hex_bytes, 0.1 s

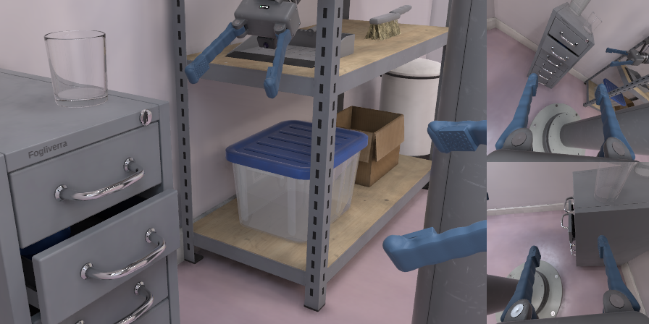R -20 198 860, -42 57 -71, -87 -4 49, 124. L 155 198 443, -70 40 60, 44 -42 79, 124. Camera 409, 0 36 93, 100 0 0

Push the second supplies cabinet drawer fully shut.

81277F8977827FE85A529800800800800800800000
